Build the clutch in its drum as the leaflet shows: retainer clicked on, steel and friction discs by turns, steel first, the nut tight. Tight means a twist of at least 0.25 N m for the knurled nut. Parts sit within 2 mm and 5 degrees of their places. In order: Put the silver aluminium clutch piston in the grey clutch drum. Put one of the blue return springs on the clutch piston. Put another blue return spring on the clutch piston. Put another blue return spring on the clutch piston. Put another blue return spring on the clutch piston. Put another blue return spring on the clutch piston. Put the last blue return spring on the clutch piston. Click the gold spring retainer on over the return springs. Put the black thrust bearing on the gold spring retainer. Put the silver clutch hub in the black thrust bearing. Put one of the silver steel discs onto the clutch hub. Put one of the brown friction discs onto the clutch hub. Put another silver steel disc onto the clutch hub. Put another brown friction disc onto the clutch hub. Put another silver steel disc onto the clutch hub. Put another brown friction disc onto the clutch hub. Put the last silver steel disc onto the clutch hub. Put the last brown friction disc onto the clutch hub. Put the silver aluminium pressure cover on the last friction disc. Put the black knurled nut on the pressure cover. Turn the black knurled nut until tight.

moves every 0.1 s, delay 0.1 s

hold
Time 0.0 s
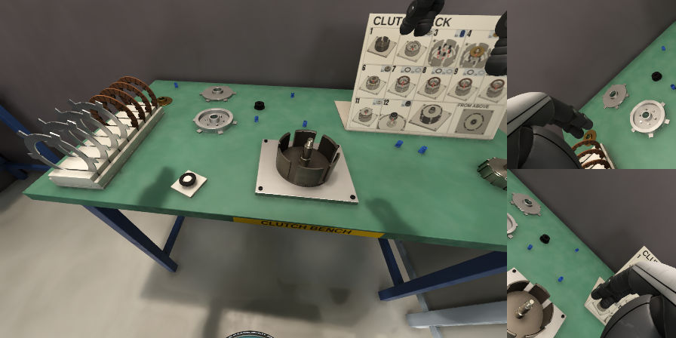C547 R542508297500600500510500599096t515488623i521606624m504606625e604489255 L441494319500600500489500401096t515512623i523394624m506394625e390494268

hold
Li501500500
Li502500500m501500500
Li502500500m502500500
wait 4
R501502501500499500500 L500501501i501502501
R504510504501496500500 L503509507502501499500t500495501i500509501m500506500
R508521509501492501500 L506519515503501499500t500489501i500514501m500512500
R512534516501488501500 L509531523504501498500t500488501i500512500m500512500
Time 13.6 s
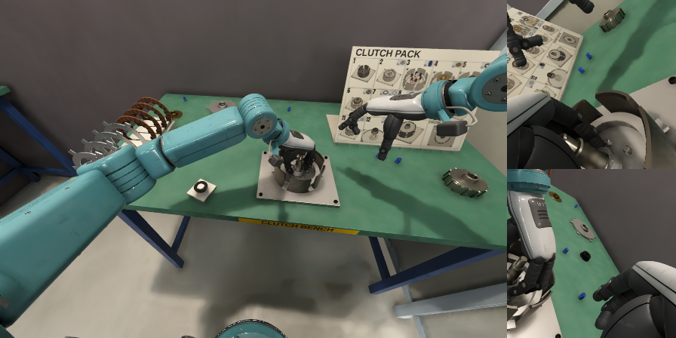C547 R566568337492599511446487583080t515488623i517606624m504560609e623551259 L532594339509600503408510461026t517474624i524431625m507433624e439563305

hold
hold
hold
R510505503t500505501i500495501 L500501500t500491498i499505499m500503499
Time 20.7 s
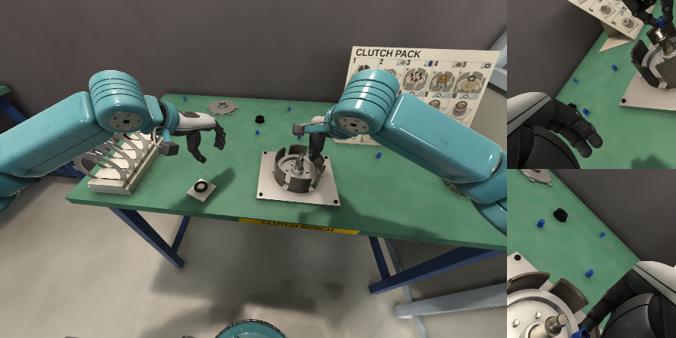C547 R539582338500600501512499599002t515535625i516559626m507544569e599556282 L472578338508599510439513421042t516481624i524425625m507424625e390556288

R500521499
R500510499
R500502500
hold
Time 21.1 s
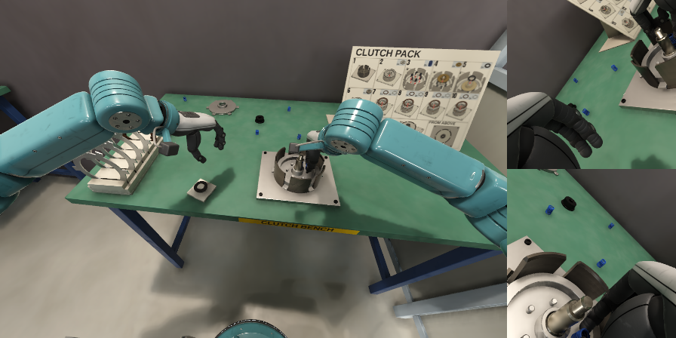C547 R539590338500600500512500599002t515535625i516559626m507544569e600561281 L472578338508599510439513421042t516481624i524425625m507424625e390556288

hold
R501503500
R502507500
R502509500
R501509500
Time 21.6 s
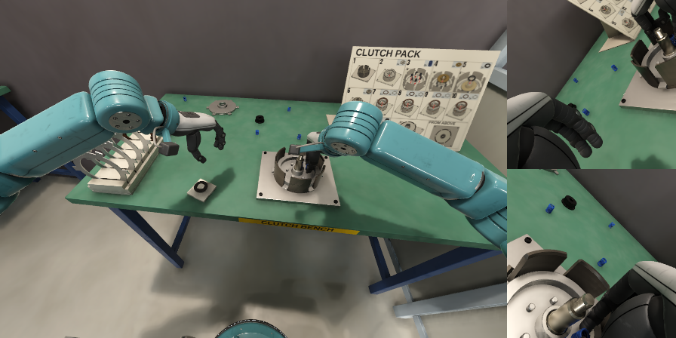C547 R539592338500600501512499599002t515535625i516559626m507544569e600561280 L472578338508599510439513421042t516481624i524425625m507424625e390556288

Re501499499
R500502500
hold
hold
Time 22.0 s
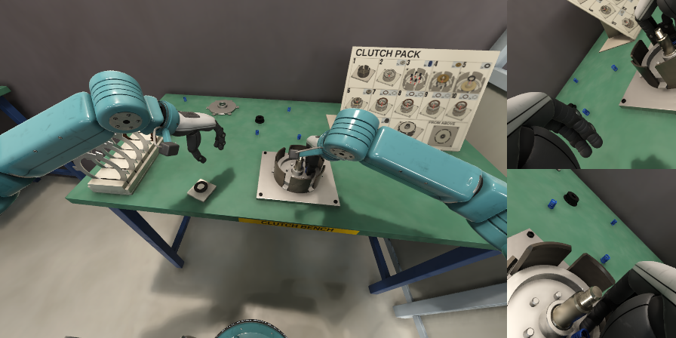C547 R540594338500600501511499599002t515535625i516559626m507544569e601562280 L472578338508599510439513421042t516481624i524425625m507424625e390556288

Rt501502499i500498499
Rt500501500i500501500
Rt500499500
Rt500498500i500502500
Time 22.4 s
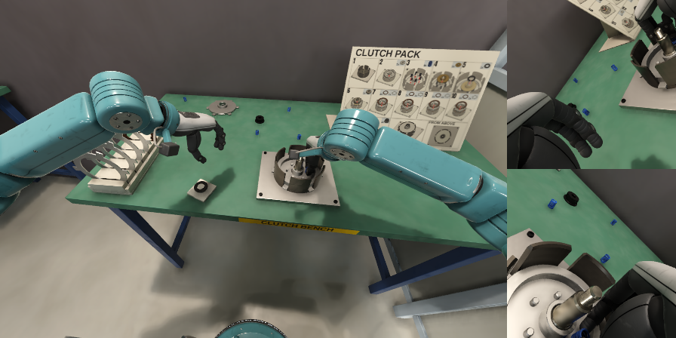C547 R540594338500600500511500599002t516534625i516560626m507544569e601562279 L472578338508599510439513421042t516481624i524425625m507424625e390556288

Rt500498500i500502500
Rt500497500i500503500
Rt500497500m500500501
Ri499502500m500500502
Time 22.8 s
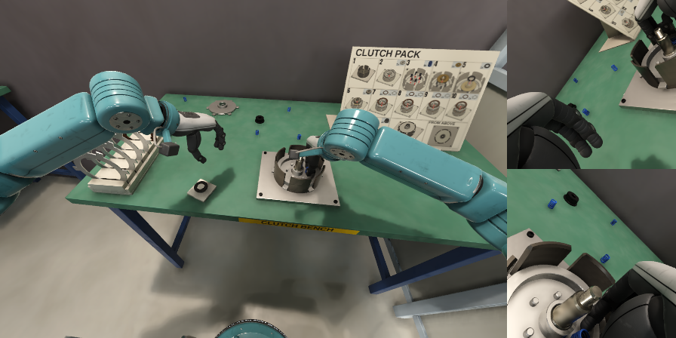C547 R540594338500600501511500599006t515532625i516562626m507544569e601562279 L472578338508599510439513421042t516481624i524425625m507424625e390556288

hold
Rm500500502
R500496500m500500502
R500487500
R500477500i500499500m500500502
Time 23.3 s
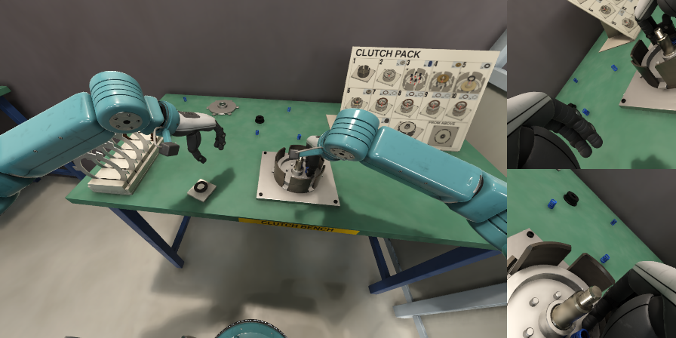C547 R540594338500600500512500599009t515530625i515564626m507544572e601562280 L472578338508599510439513421042t516481624i524425625m507424625e390556288

R500470500
R504471501500498499500
R511478504500494499500
R524490509500490499500
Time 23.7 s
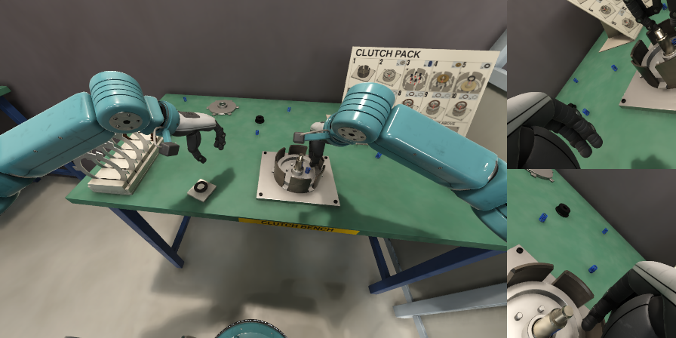C547 R540583338500600501510499599009t515530625i515563626m507544574e601557281 L472578338508599510439513421042t516481624i524425625m507424625e390556288

R538501514500488498500
R548508518501486497500
R551511520501485497500e528497475
R552513521501484497500e524495477
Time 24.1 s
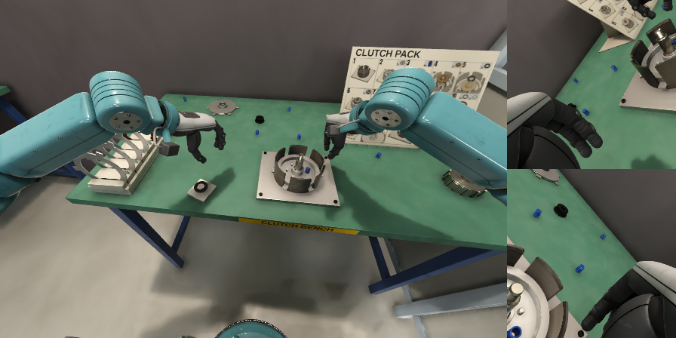C547 R554582343503600501494499600009t515530625i515563626m507544574e610555275 L472578338508599510439513421042t516481624i524425625m507424625e390556288

R552514521501483496500e518498481
R552514519502483495500
R553514518502483495500
R553513516502483495500
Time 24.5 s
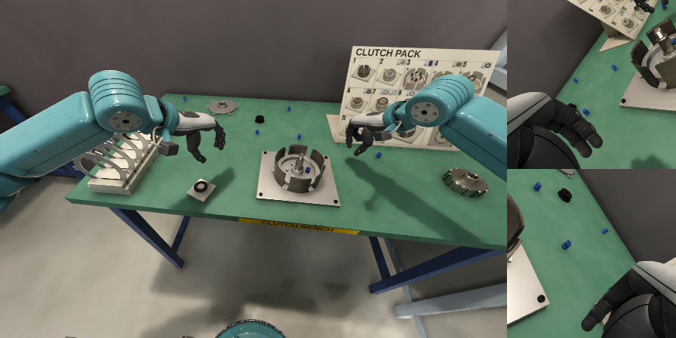C547 R576587351508600504470499595009t515530625i515563626m507544574e617554266 L472578338508599510439513421042t516481624i524425625m507424625e390556288

R553513515502484495500
R547511512501486496500
R536509509501489496500
R523506506501493497500
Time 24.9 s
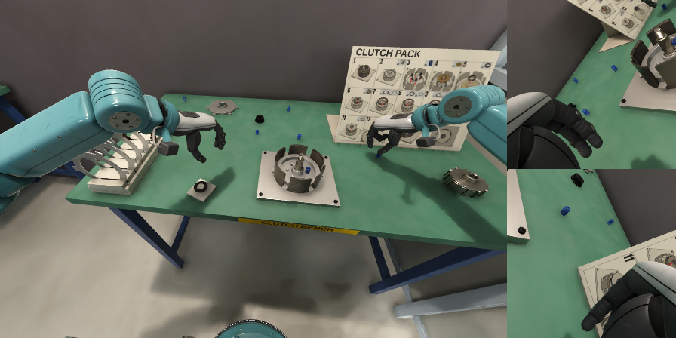C547 R598592358512599508450499586009t515530625i515563626m507544574e619554265 L472578338508599510439513421042t516481624i524425625m507424625e390556288

hold
hold
hold
R501507501t500499500i500502500
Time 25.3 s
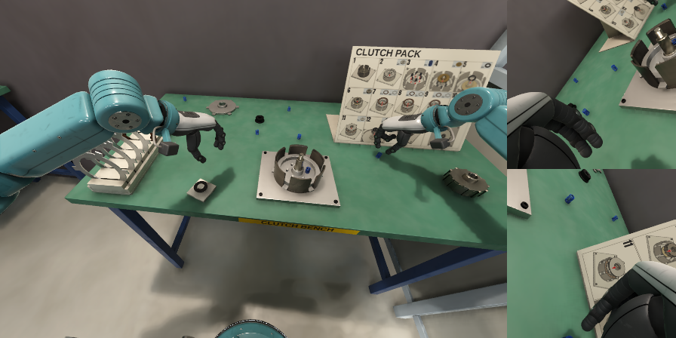C547 R604594359514599510444500583009t515530625i515563626m507544574e618554266 L472578338508599510439513421042t516481624i524425625m507424625e390556288

R502513501
R501516501
R500514500
R500509500
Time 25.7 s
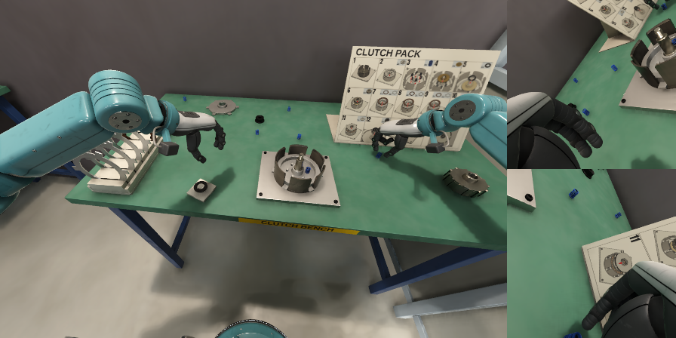C547 R604598359514598510444500583010t515529625i515565626m507544574e618556265 L472578338508599510439513421042t516481624i524425625m507424625e390556288

hold
hold
hold
Rt500506500i500494500
hold
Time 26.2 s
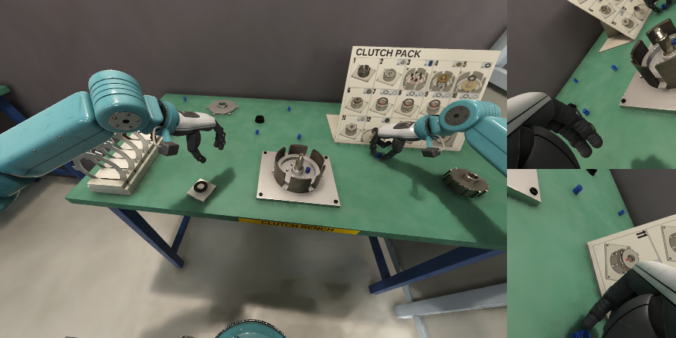C547 R604600360514598510444500583010t515529625i515565626m507544574e617557265 L472578338508599510439513421042t516481624i524425625m507424625e390556288

Rt500506500i501493500
Rt500506500i501493500
Rt500503499i501496499
Rt501505498i501495498m500500498
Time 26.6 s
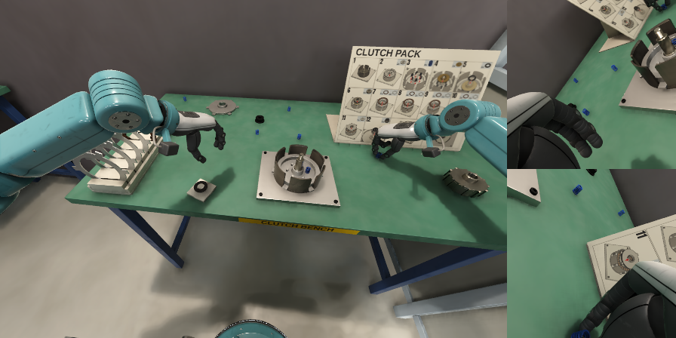C547 R604600360514598510444500583002t515534625i516559627m507544574e617557265 L472578338508599510439513421042t516481624i524425625m507424625e390556288

Rm500500497
Rm500500497
R499496500t500504499m500500497
R498488500500501500500
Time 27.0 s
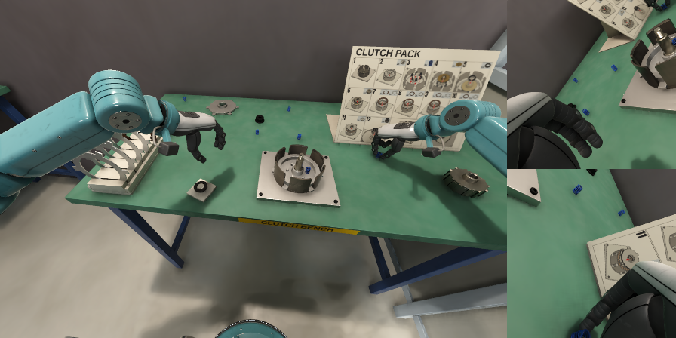C547 R604600359515598510444500583002t515535625i516559626m507544571e617557265 L472578338508599510439513421042t516481624i524425625m507424625e390556288

R490480497500504500500
R477477493499508501500e505489497
R464476489498510501500
R456478487498510501500
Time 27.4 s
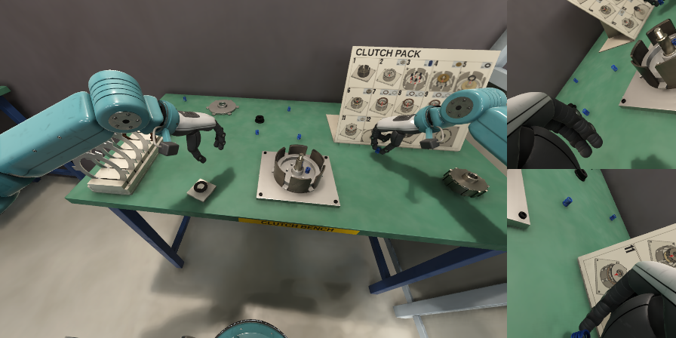C547 R598592358515599508451500587002t515534625i516558626m507544570e619554265 L472578338508599510439513421042t516481624i524425625m507424625e390556288

R452480485499510501500
R451480485499510501500t501504499m500500499
R450480484499510501500
R449481484499510500500
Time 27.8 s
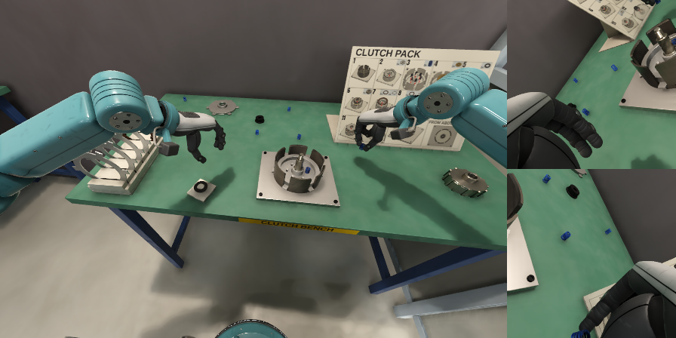C547 R578584351515599504464501593002t515534625i516558626m507544569e618552267 L472578338508599510439513421042t516481624i524425625m507424625e390556288

R450482485499510500500
R450483486499511500500e478492524
R449485487500511500500e472491527
R447488487500512499500e466493529
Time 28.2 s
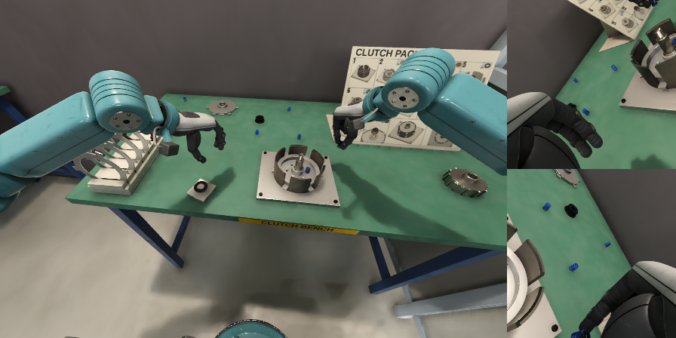C547 R557576345515599501479502598002t515534625i516558626m507544569e610550275 L472578338508599510439513421042t516481624i524425625m507424625e390556288

R446493488500513499500e460496529
R445498490500513499500e454496528
R450504492501514499500e454498524
R458510493502515499500e458495519
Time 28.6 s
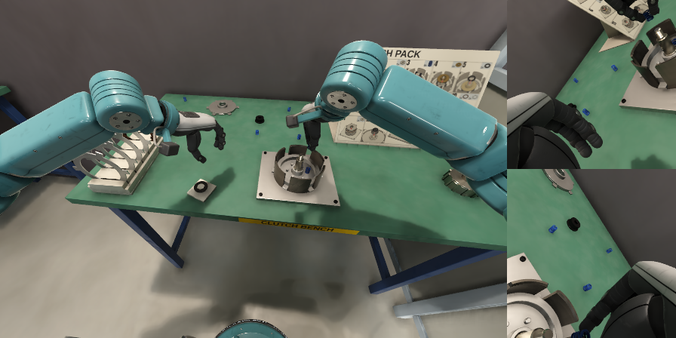C547 R535574341517599499497502600002t515534625i516558626m507544569e594547287 L472578338508599510439513421042t516481624i524425625m507424625e390556288

R472519496502512499500e471497511
R487528499501506499500e487506503
R497533499500502500500e498514499
R500531500
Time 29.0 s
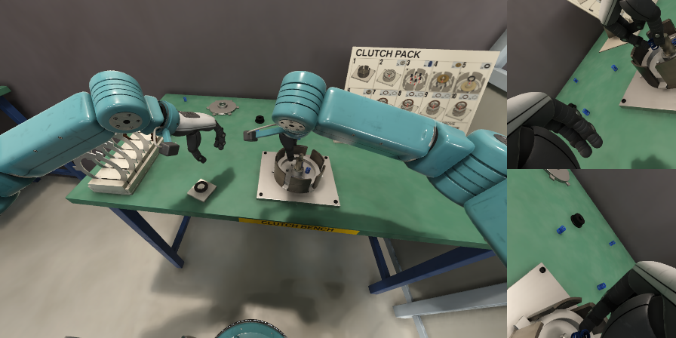C547 R525583339518598498511500599002t515534625i516558626m507544569e582547293 L473578338508599510439513421042t516481624i524425625m507424625e390556288

R500522500
R500510500
hold
hold
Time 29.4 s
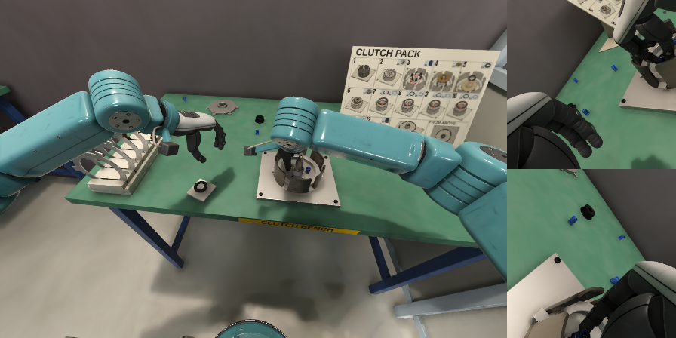C547 R525590339518598498511500599002t515534625i516558626m507544569e582552292 L472578338508599510439513421042t516481624i524425625m507424625e390556288

hold
R500503500
R501505501
R501507501
R500506501
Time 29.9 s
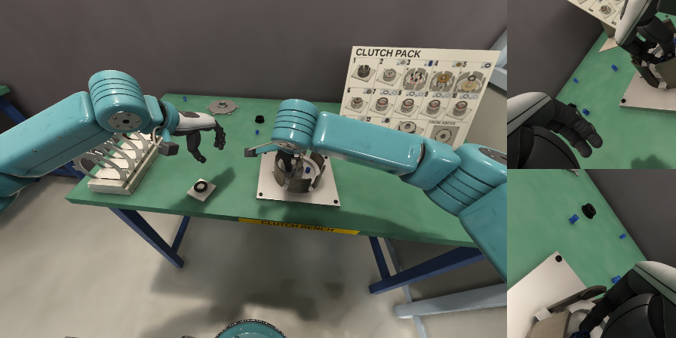C547 R525592339518598498511500599002t515534625i516558626m507544569e583553291 L472578338508599510439513421042t516481624i524425625m507424625e390556288

R500506500
R500506500
hold
R500502500
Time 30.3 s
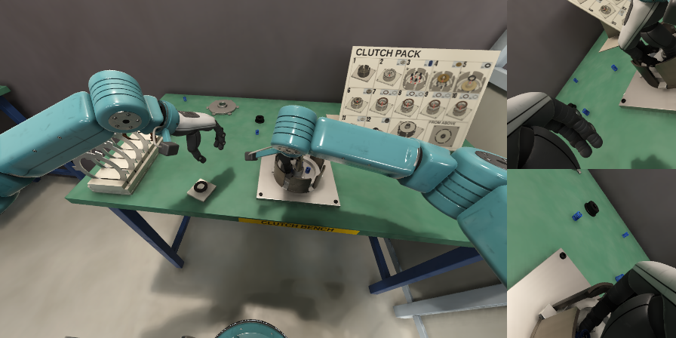C547 R525594339518598498511500599002t515534625i516558626m507544569e583554291 L472578338508599510439513421042t516481624i524425625m507424625e390556288

Rt502504499
hold
hold
Lt499501500i500498500m500501500
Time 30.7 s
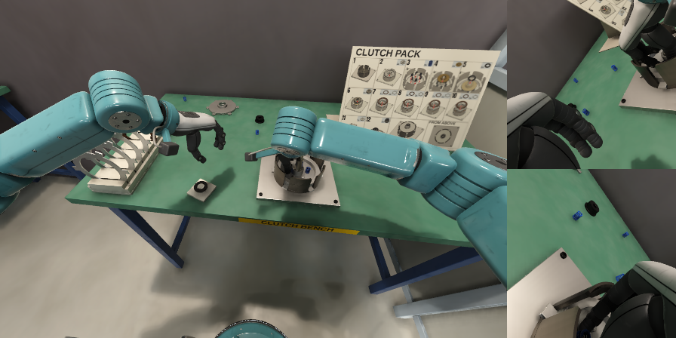C547 R525594339518598498511500599002t516534625i516558626m507544569e583554291 L472578338508599510439513421042t516481624i524425625m507424625e390556288

Lt499507502i498491502m499509497
Lt499518501i495480501m498525479
Lt500525499i495475498m499530459
Lt501523497i494481496m501520460
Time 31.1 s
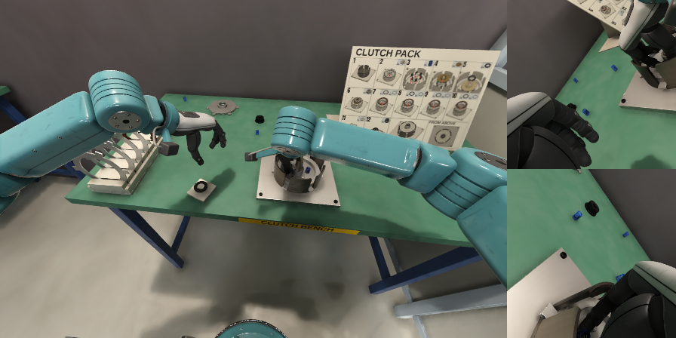C547 R525594339518598498511500599002t516534625i516558626m507544569e583554291 L472578338508599510439513421052t515494626i520409627m504444611e390556288

Lm501506477
Lm501502491
Lm500500495
Lm500500495
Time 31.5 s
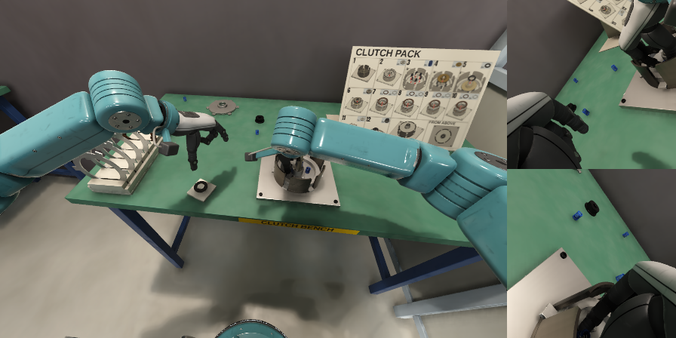C547 R525594339518598498511500599002t516534625i516558626m507544569e583554291 L472578338508599510439513421071t516512623i516395623m506457578e390556288

Lm500499497
hold
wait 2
Rt500502499i500498499 L497500511500500501500t499490501i499512502
Rt500501500i500499500 L493499524499501502500t499484501i499518502
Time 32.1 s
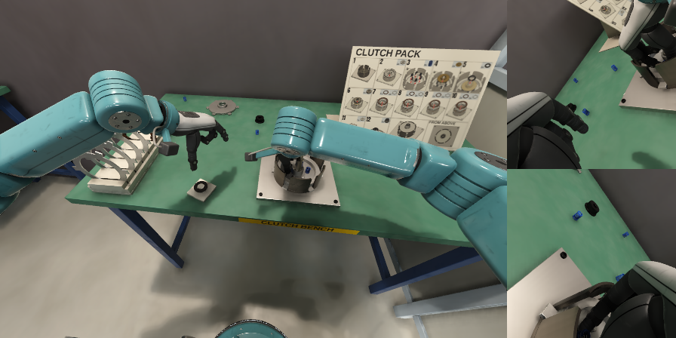C547 R525594339518598498511500599002t516534625i516558626m507544569e583554291 L472578338508599510439513421072t516512623i516395623m506456574e390556288

Rt500499500i500501500 L490498538499502503500t500484501i500517501
Rt500498500i500502500 L489497547499503504500t500487500i500513500
Rt500498500i500502500 L488497552500503505500t500486500i500512500
Rt500497500i499503500 L488497553500502505500t500487500i500513500
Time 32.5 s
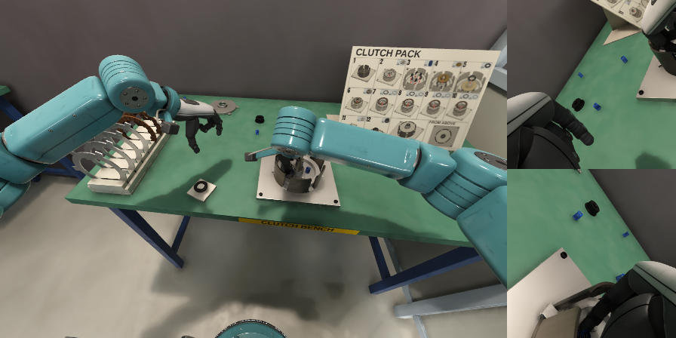C547 R525594339518598498511500599004t516533625i516560626m507544569e583554291 L469577352504600508437509423044t515495624i515415625m506456574e394555292

Ri499504500m500500501 L488496553501502504500t500488500i500512500
R500498500m500500502 L488495553502502504500t500491500i500512500
R500492500i500501500 L486495552502502504500t500492500i500505500
R500483500m499500502 L486495550503502504500t500492500i500505500
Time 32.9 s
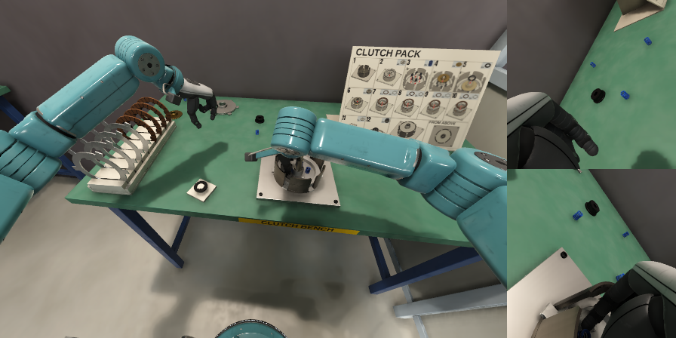C547 R525594339518598498511500599009t516530625i515563626m507544570e583554291 L464576374498600508434505425021t515480624i515430625m506456574e405551300

R500474500t499500500m499500502 L487496541503501503500t501498499i501505499
R502468500500500501500m500500502 L490497529503500503500t500501500i500502500
R512464500499501504500m500500502e512482498 L494498515502500502500t500499500
R525464501499502508500m500500502e525484492 Lt500493499i500506499m500500499
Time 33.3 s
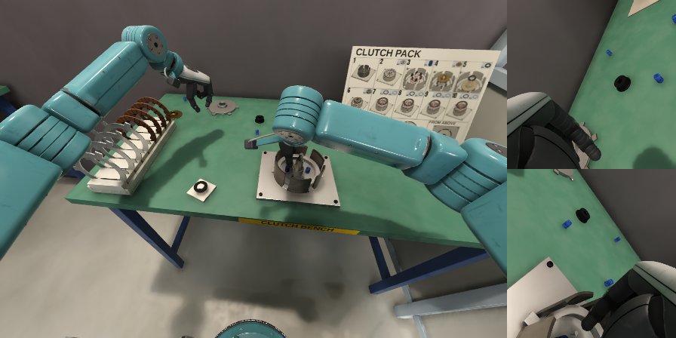C547 R525585339517599498511500599009t515530625i515563626m506544572e583550292 L458574391494599511432504427014t515475624i516436625m506456574e418545306

R539475500500504509500e538493485 Lt500499500i499500500m500501500
R550489498502506508500e544502478 Lt500499500i500502500m500500501
R554496497503508506500e545504473 Lt500493499i501507498m500500498
R552495496504509504500 Lt500500501i501500500m500499500
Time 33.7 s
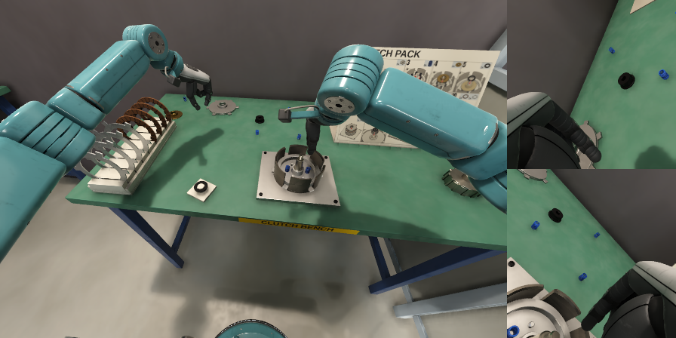C547 R539574339506600498517501599009t515530625i515563626m506544574e597547286 L458574393493599512432504427010t515472624i515437625m506457574e419544306

R542496496504507502500 Lt500501501i500496501
R530498498503505501500 Lm500500501
R516499499502503500500
Li499499500
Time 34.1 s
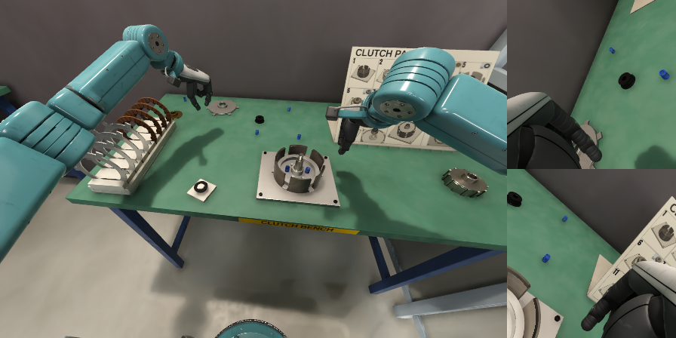C547 R557573338501600504526496596009t515530625i515563626m506544574e610548276 L458574393493599512432504427009t515471625i516437625m506456574e419544306

hold
hold
B501502497
B503506489
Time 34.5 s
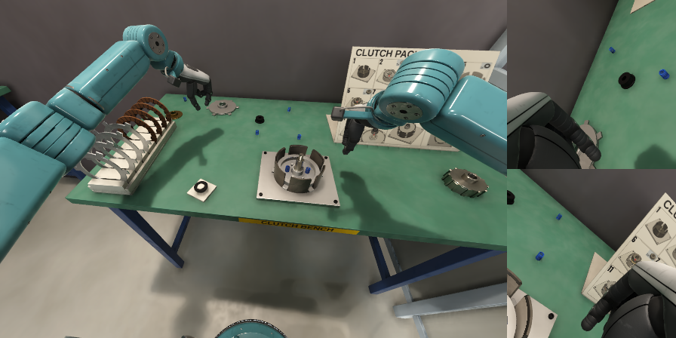C547 R559573338502600504528495596009t515530625i515563626m506544574e611548275 L458574393493599512432504427010t515471625i515436625m506456574e419544306

B507512477
B511519465
B515525454
B518530445
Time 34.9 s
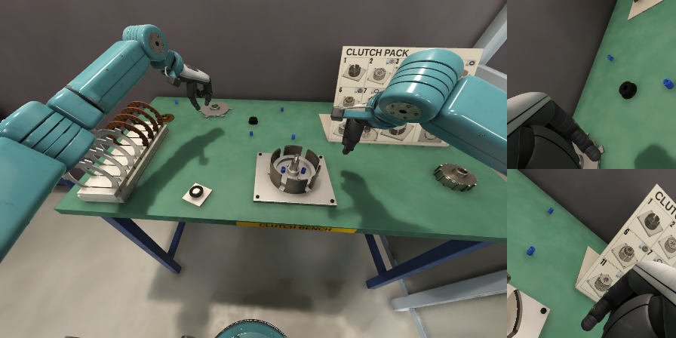C547 R558573338502600505528495596009t515530625i515563626m506544574e611548275 L458574393493599512432504427010t515471625i515436625m506456574e419544307

B520534437
B522537431
B524540427
B526541424
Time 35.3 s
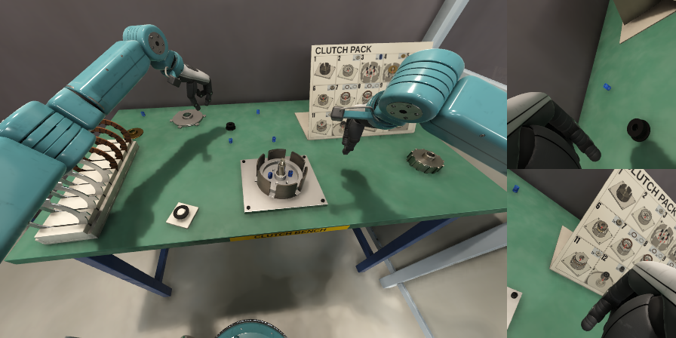C547 R558573338502600505528495596009t515530625i515563626m506544574e611548275 L458574393493599512432504427010t515471625i515436625m506456574e419544307

B526541423
B525540425
B524538429
B522535434
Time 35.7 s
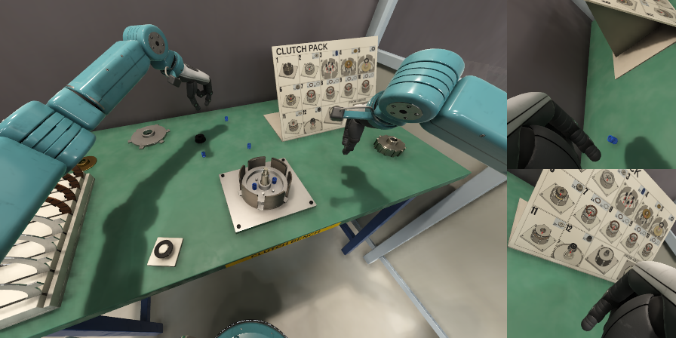C547 R558573338502600505528495596009t515530625i515563626m506544574e611548275 L458574393493599511432504427010t515471625i515436625m506456574e419544306

B519531441
B516527450
B512521460
B509515471
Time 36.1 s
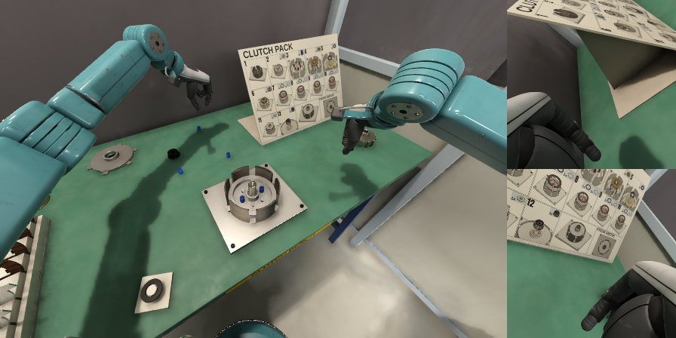C547 R558573338502600504528495596009t515530625i515563626m506544574e611548275 L458574393493599511432504427010t515471625i515436625m506456574e419544306

B505509483
hold
hold
hold
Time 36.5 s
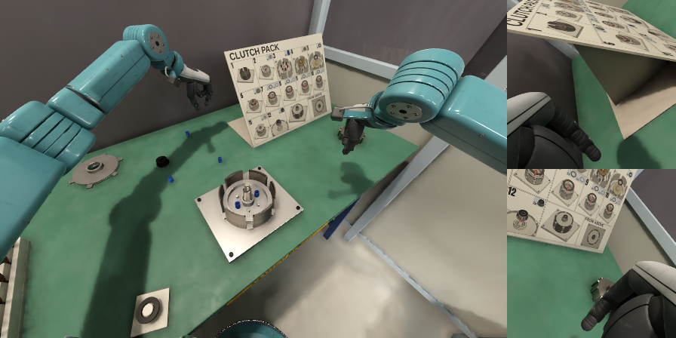C547 R558573338502600504528495596009t515530625i515563626m506544574e611548275 L458574393493599512432504427010t515471625i515436625m506456574e419544306

hold
hold
hold
L494506499
